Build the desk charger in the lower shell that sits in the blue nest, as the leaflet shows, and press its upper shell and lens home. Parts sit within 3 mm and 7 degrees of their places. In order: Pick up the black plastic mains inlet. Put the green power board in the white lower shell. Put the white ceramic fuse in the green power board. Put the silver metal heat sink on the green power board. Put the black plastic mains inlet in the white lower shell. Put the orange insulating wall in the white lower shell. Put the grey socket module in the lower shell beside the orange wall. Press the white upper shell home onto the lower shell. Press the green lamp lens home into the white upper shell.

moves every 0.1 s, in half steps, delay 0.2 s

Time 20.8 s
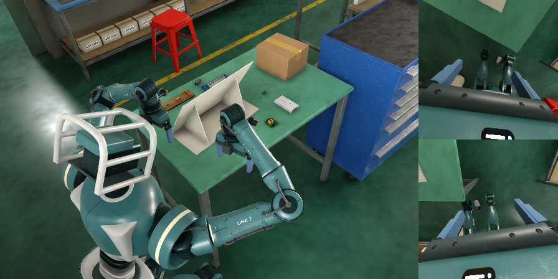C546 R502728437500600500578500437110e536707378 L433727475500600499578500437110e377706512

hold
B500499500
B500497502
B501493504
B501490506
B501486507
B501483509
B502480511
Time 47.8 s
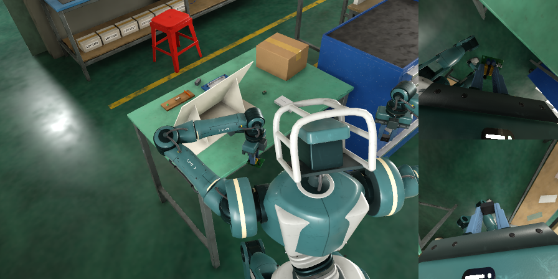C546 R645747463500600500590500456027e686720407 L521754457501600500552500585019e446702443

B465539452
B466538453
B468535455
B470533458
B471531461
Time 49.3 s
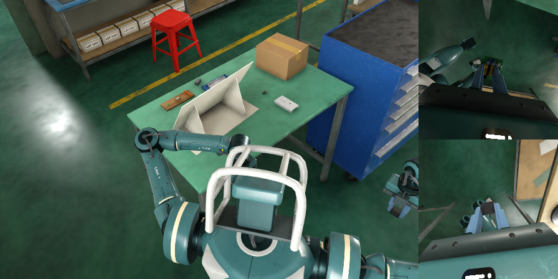C546 R625747390500600500569499427027e644720324 L507754429501600500579500561019e432702443

B500502499
B500503499
B499505498
B499507497
B499509496
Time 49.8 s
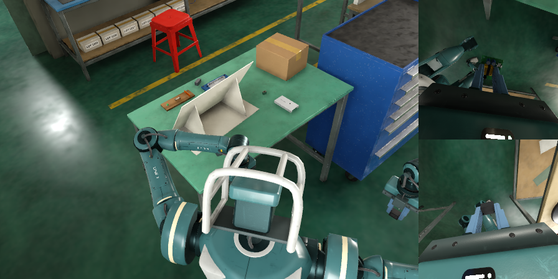C546 R624747389500600499568500427027e642720322 L506754429501600500579500561019e432702443

B499511495
B499513495
B499515494
B499516493
B498517492
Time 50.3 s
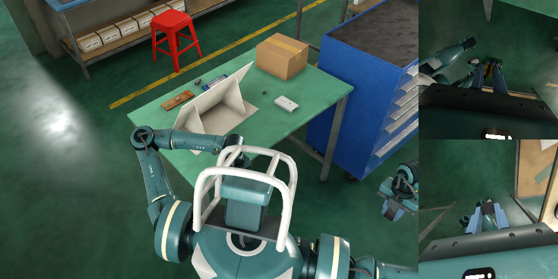C546 R620747388500600499567500426027e637720321 L502754430500600500580500559019e428702445

B498519491
B498521491
B499523490
B498524489
B498525489
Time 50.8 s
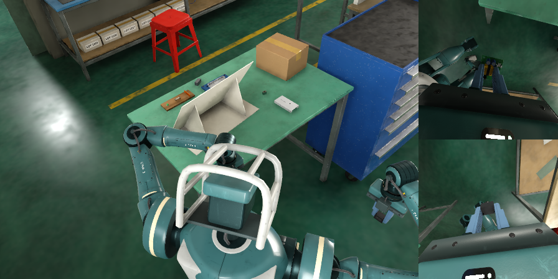C546 R611747387500600499565500424027e627720320 L495754432500600500582500557019e422702449

B498527489
B498529488
B498530487
B497531486
B497532485
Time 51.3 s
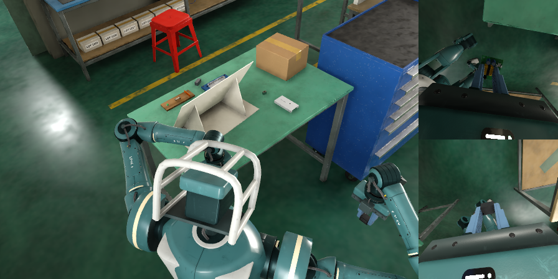C546 R598747386500600499561499421027e609720318 L484754436500600500585500553019e411702458

B497533485
B498535485
B498536485
B497537484
B497537483
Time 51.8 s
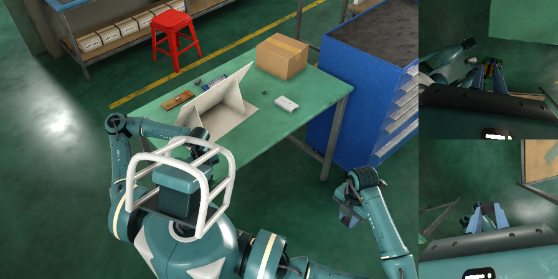C546 R583747385500600499556500417027e591720317 L472754442500600500588500548019e400702467

B497538483
B497539483
B497540483
B497541482
B497542481
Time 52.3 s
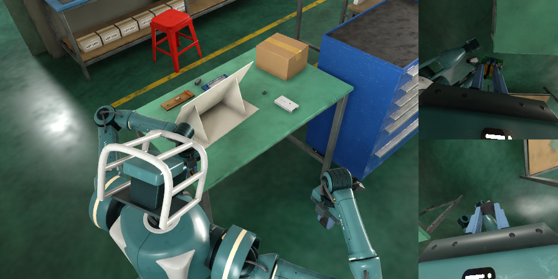C546 R566747385500600499551500414027e569720316 L458754448500600500590500543019e389702478

B497542481
B497542481
B497542482
B497543482
B497543481
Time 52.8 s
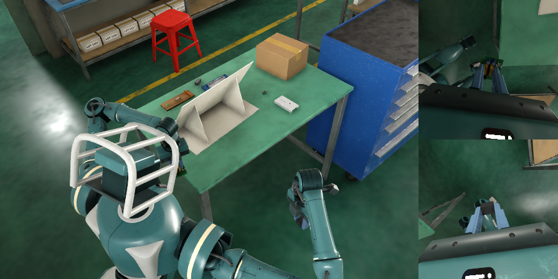C546 R547747387500600499545500411027e546720317 L444754457500600500593500537019e377702491

B497543481
B497543481
B497543481
B497542481
B497542481
